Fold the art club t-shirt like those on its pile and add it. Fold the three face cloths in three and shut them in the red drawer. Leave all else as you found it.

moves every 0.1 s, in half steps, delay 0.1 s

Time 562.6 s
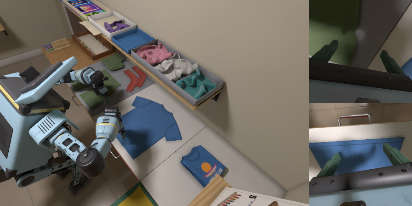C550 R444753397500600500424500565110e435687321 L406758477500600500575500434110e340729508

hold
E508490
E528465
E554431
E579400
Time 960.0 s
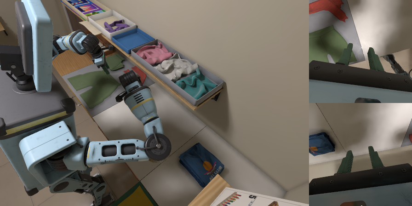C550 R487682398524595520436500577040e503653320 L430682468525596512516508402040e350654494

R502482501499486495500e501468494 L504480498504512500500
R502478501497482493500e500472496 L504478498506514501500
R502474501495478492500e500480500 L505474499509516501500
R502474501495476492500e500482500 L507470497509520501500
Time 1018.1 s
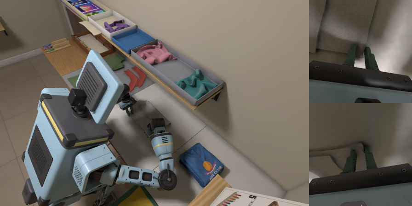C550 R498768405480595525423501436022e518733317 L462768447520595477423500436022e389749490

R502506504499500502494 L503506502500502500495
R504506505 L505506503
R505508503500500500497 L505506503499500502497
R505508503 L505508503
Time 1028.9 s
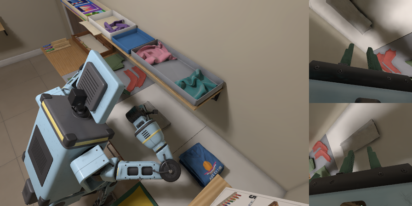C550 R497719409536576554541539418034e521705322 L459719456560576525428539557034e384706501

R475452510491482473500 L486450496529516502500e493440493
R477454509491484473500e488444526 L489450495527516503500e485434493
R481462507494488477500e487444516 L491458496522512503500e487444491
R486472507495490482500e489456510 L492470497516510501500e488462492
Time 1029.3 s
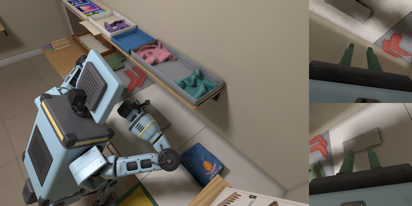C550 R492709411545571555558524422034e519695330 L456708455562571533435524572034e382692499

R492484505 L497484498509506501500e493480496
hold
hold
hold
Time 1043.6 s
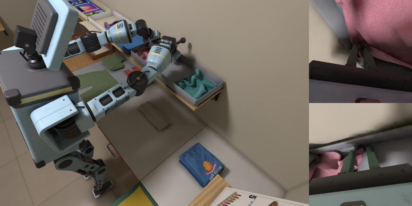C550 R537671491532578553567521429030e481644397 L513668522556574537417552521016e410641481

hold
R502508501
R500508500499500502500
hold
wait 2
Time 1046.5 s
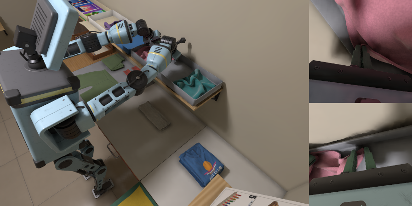C550 R537671491531579553567521429020e480643399 L514667522556574537417552521003e410641480

R497504505
R498504503500500500495
R497504505
R498506503500500500497
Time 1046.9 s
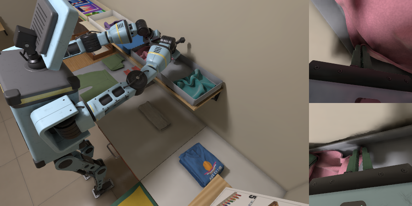C550 R537671492531579553567521429010e480644398 L514667522556574537417552521003e410641480

R497504505
R498504503
R495504504499500502495
hold
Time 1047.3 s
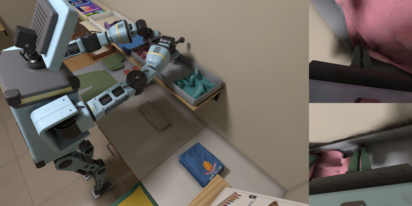C550 R536672493531578554567522429004e480644399 L514668522556574537417552521003e410641480

R498506503
hold
hold
hold
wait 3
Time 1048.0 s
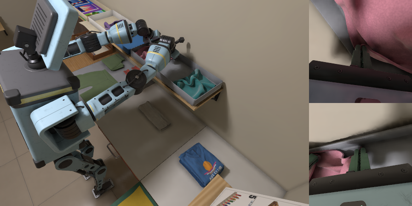C550 R536672493531579554567522429003e479643399 L514668522556574537417552521003e410641480

R498498499499500497500 L499494502502504501500
R498488496501498496500 L494486501504508501500
R494478494503498495500 L488476500507512500500
R494468491504498493500 L484472499511516502500
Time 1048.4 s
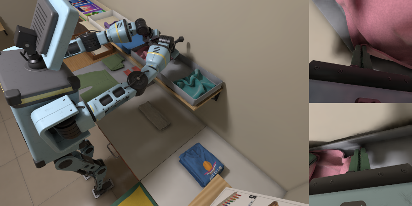C550 R535670493532578554568521430003e481644398 L513666522557573537418551526003e409641482

R490462489504498491500 L482466498512520503500e471492541
R490458486505498489500 L481466497512522503500e468488541
R488456485505496489500 L479466498514522504500e470492535
R488458485504494491500 L479468498514522504500e473494530
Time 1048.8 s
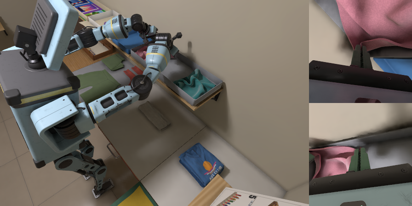C550 R533661490537573557570518431003e486644391 L509658522561571535422546542003e402640492

R488458485501494491500 L479470498514522504500
R487456484500492493500 L479472498517522504500
R487458484500492493500 L481474497517522504500
R485458483500492493500 L481474497516522505500
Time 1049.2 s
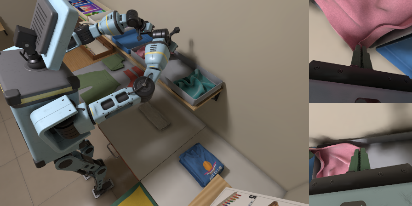C550 R530652487539570560575514435003e489641385 L504652521564569533429538560003e397639498

R486462481498492492500 L482476495516522505500
R484462480499492490500 L482476495516522505500
R484462480500492493500 L480474494516522505500
R482462481499492494500 L480472494516520505500
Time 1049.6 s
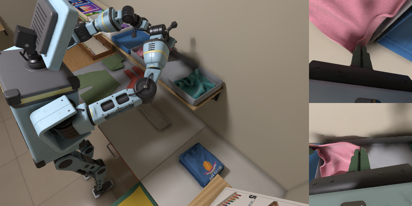C550 R527643483540567562579509440003e491638380 L500646520567568531439527574003e392637503

R480462480499492494500 L479470491518520505500
R480464480499492494500 L478468490517522504500
R479464477499492494500 L477466487514520504500
R478466476498494496500 L474462485514518504500
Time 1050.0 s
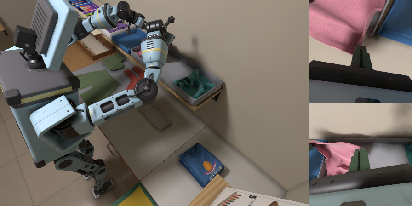C550 R523635478539566564583505444003e492635376 L495639518569566528451515586003e388635506

R476466475498494496500 L470460480514516504500
R476466475498492496500 L467460478512516503500
R475468476498492496500e503480478 L463458476512516503500
R475468476498492496500 L460456476512516503500
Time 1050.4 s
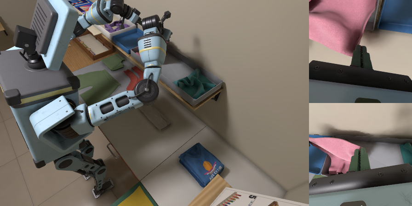C550 R517627473538566565586501449003e493632372 L489630514571565526461505592003e383631509

R477472480498494496500 L462458478509514504500
R480478482498494496500 L467464478508514503500
R485484486 L475472484508510503500
R490488489499496497500 L482478488506508502500
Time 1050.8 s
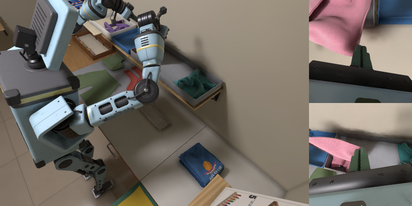C550 R513622468537565566588498452003e493629368 L481622509572565524471497596003e378627511

R494492494 L491488492
hold
hold
hold
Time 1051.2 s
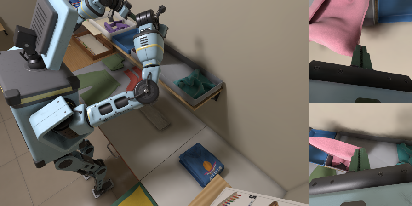C550 R512620467537565566588497454003e494628367 L479620507573565523474495596003e376626511

hold
hold
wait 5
R494488498 L494488498
R489474495500498500500 L488474497500502500500
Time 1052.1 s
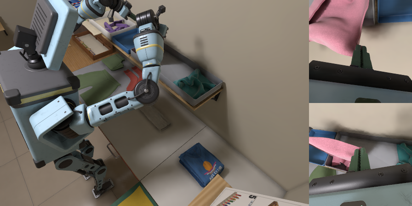C550 R512620467537565566588497453003e494628367 L479620507572565523473495596003e377626511

R483458489 L480460494
R479454484501496498500 L474454488501502498500e488472497
R474452478499494497500 L469452482501504498500e482470498
R470454476499494497500 L464456481
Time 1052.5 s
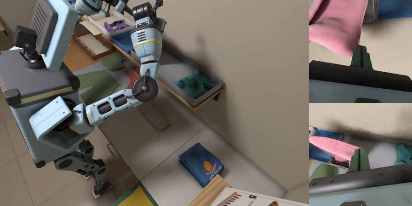C550 R508611465536565567590497456003e492624367 L475611505573564522475495597003e375622511

R469462475501494498500 L463464480500504500500
R468476476501494498500 L461476479501506498500
R467488474499496497500 L460488476
R464498471499496497500 L459498475500504500500
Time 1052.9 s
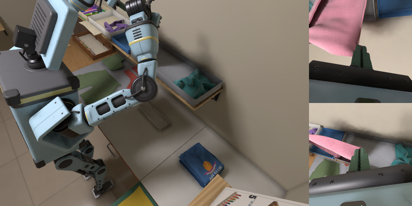C550 R501604459534564569591495459003e492620364 L466604501575563520478495597003e370618511

R458508465501494498500 L454508472502506501500
R455518463 L452516468503506499500
R455522463498496499500 L453520469503504499500
R454524465499494497500 L455524470502504501500
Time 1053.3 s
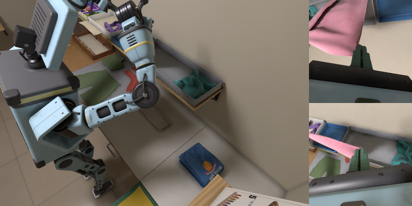C550 R492607452533563571592494462003e494622359 L456606494576562519481493598003e364620515

R458526470499494497500 L457528471502504501500
R463528473498496499500 L461530472502504501500
R468534476498498499500e506510476 L466534475500504500500
R469540477498498499500 L470538480500504500500e472516513
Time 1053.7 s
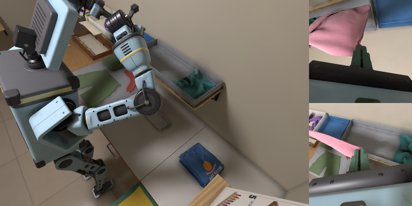C550 R483612445532562571593493465003e495625353 L447612488576562518484492598003e358623518

R473546480498496499500 L473544482e471516512
R474546481 L474544481503502499500
R479548484500498500500 L478548483
R485548490500498500500 L484546487500502500500
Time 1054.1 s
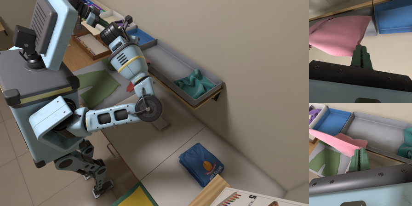C550 R477622441531562572594492466003e497628348 L441622484577562517485491599003e352627521

R491538492 L489538491
R494528494 L494528494500502500500
R496516495 L497516498
R498506499 L498506499
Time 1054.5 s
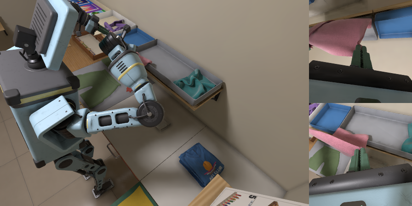C550 R475630439531562572594492467003e498633345 L439629482577562516487491599003e350632522

hold
hold
hold
B496500500
B486500500
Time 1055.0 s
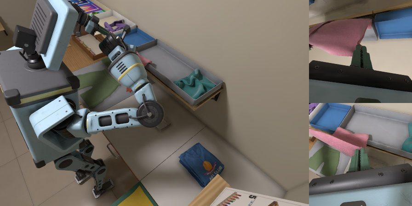C550 R475630439531562572594492467003e498633345 L439629482577562516487491599003e349632523

B471500500
R491496492501498498500 B457501500
R489494491 B447501500
B442501501
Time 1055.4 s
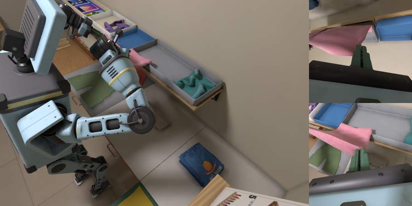C550 R464630431530562572594492468003e489634338 L429630474577562516487491599003e341632516

B441501501
L503502502 B446501500
B454501500
B466500500
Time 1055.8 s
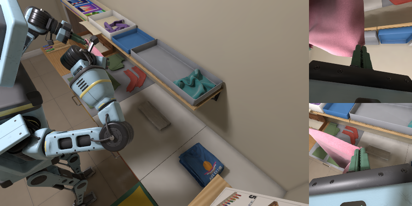C550 R444630415530562572594491468003e470634323 L408629458577561516486491599003e321632500

B480500500
hold
hold
hold
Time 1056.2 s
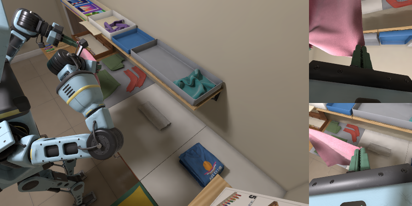C550 R438630410530562573594491468003e462634316 L402629453577561516486491599003e313632493

hold
hold
hold
hold
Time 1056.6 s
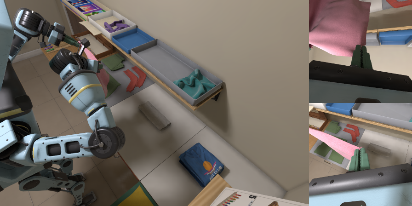C550 R439630411530562572594491468003e462634317 L403629454577561516486491599003e313632494

hold
hold
hold
hold
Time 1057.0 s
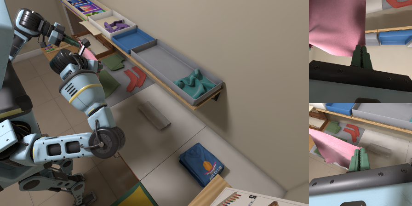C550 R439630411530562572594492468003e462634317 L403629454577562516486491599003e313632494

hold
hold
hold
hold
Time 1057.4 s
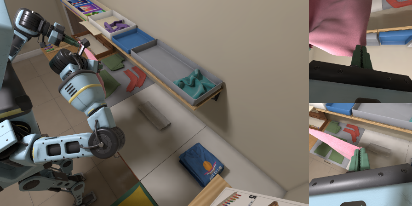C550 R439630411530562572594491468003e462634317 L403629454577562516486491599003e313632494

hold
hold
hold
hold
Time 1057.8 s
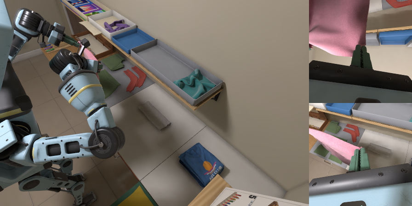C550 R439630411530562572594491468003e462634317 L403629454577562516486491599003e313632494

hold
hold
hold
hold
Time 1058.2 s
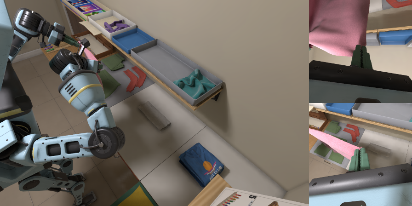C550 R439630411530562572594491468003e462634317 L403629454577562516486491599003e313632494

hold
hold
hold
hold
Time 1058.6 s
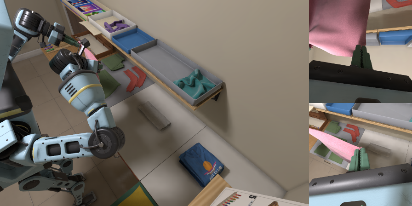C550 R439630411530562572594491468003e462634317 L403629454577562516486491599003e313632494

hold
hold
hold
hold
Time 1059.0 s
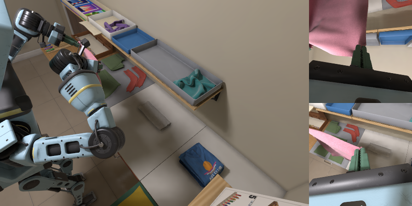C550 R439630411530562572594491468003e462634317 L403629454577562516486491599003e313632494

hold
hold
hold
hold
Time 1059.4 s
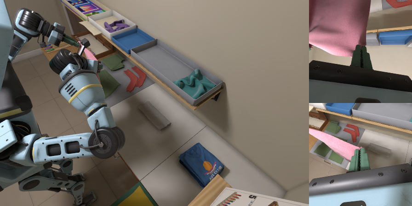C550 R439630411530562572594491468003e462634317 L403629454577562516486491599003e313632494

hold
hold
hold
hold
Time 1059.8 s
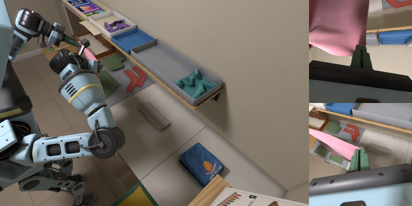C550 R439630411530562572594491468003e462634317 L403629454577562516486491599003e313632494

hold
hold
hold
hold
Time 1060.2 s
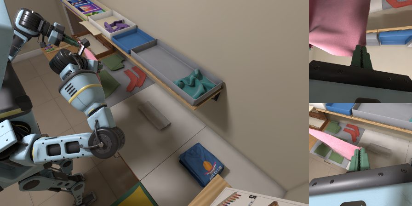C550 R439630411530562572594491468003e462634317 L403629454577562516486491599003e313632494

hold
hold
hold
hold
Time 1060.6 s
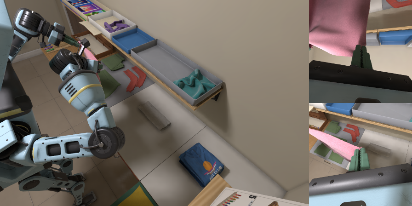C550 R439630411530562572594491468003e462634317 L403629454577562516486491599003e313632494

hold
hold
hold
hold
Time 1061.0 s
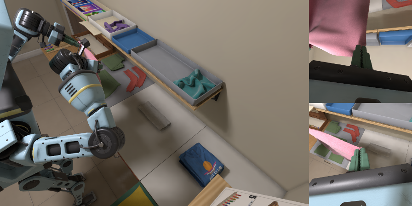C550 R439630411530562572594491468003e462634317 L403629454577562516486491599003e313632494

hold
hold
hold
hold
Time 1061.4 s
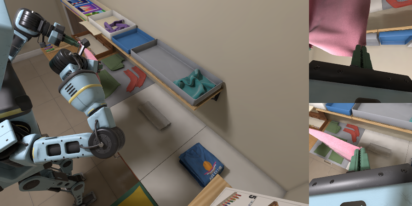C550 R439630411530562572594491468003e462634317 L403629454577562516486491599003e313632494

hold
hold
hold
hold
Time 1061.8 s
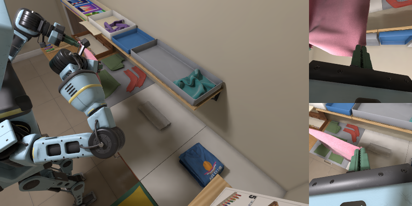C550 R439630411530562572594491468003e462634317 L403629454577562516486491599003e313632494

hold
hold
hold
hold
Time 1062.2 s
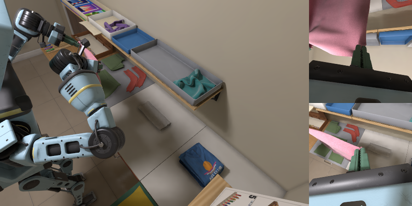C550 R439630411530562572594491468003e462634317 L403629454577562516486491599003e313632494

hold
hold
hold
R502504501 L502504501
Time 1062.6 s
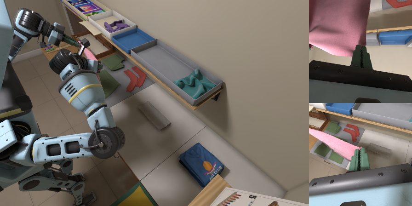C550 R439630411530562572594491468003e462634317 L403629454577562516486491599003e313632494

R503514502499500502500e506516509 L503514502499500502500e509516504
R503526502e513532516 L503526502e519532510
R504538505e519544522 L505538503499500502500e526546515
R503540502500500500500e520548525 L503540502e528552516
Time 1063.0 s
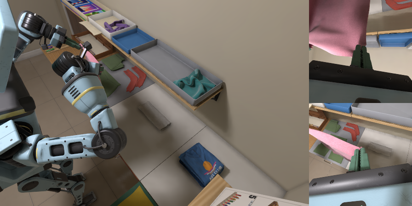C550 R440635411529563572594492468003e463637318 L404634454576563516486492599003e315636495

R500542500e520552525 L500542500500500500500e529556514
R498552499e518558524 L498552499e527562513
R498548499500500500500e516554520 L498548499e521558512
R498542499e512548518 L498542499e518550509
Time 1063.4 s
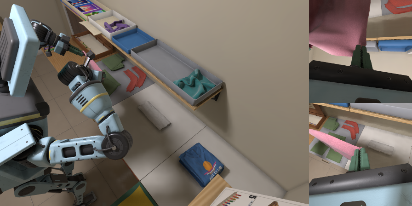C550 R440646411530563572594493468003e468649323 L404645454576563516486492599003e321648498

R498540499e510544514 L498538499e516544508
R498534499e508538513 L498534499e514540507
R498536499e508542513 L498536499e514542507
R498536499e508542513 L500536500e514542504
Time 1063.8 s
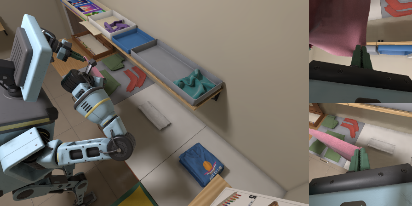C550 R440654411529563572594493468003e470659326 L404654454576563516486492599003e325658500

R500532500e505536511 L500532500e514536504
R500536500e506538509 L500536500e511540505
R498536499e506540509 L499536497e511540502
R498538499e505542511 L498538499e509542504
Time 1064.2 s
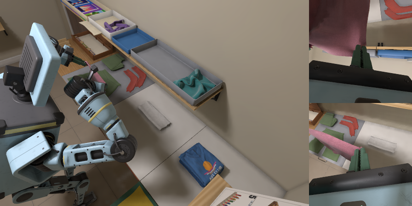C550 R439662411529563572594493468003e472668328 L404661454576563516486492599003e328667501

R500544500e506546509 L498544499501500498500e509548504
R500544500501498498500e504546508 L500544500e509548504
R498542499e504544508 L500540500e511544502
R498542499e504542508 L498542499e509542501
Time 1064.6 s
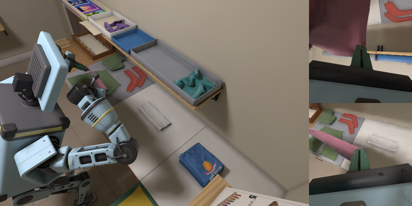C550 R439671411529563572595492468003e473678330 L404670454577562516486492599003e330677502

R500542500e504542508 L498544499e509546504
R500540500e504540508 L500540500e508542503
R500542500e506540506 L500542500e507542504
R500542500e506540506 L500542500e507542504
